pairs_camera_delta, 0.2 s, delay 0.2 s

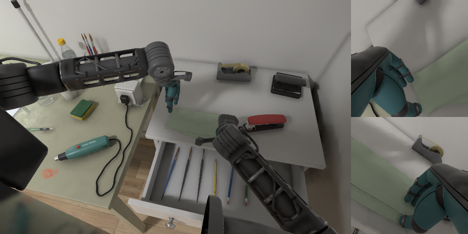R 164 62 746, 8 47 88, 21 -87 44, 26, tips 15 28 124, 21 68 125, 4 69 126, -12 69 122. L -11 -43 740, -3 83 56, -23 54 -81, 40, tips 15 -19 124, 21 -74 125, 4 -75 125, -12 -75 122. Base. Camera 1523, -5 -59 -80

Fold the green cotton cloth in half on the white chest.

R: position x=+0 y=+4 z=+3 rotation rx=-5.1 ry=-0.7 rz=+0.9 grip=+11 thumb thumb_x=+0 thumb_y=-10 thumb_z=+1 index index_x=+0 index_y=+0 index_z=+0 middle middle_x=+0 middle_y=+0 middle_z=+0 ring ring_x=+0 ring_y=+2 ring_z=+0 | L: position x=+0 y=+1 z=+0 grip=+1 thumb thumb_x=+0 thumb_y=+0 thumb_z=+0 index index_x=+0 index_y=+0 index_z=+0 middle middle_x=+0 middle_y=+0 middle_z=+0 | base forward=+0 left=+0 turn_left=+0.0
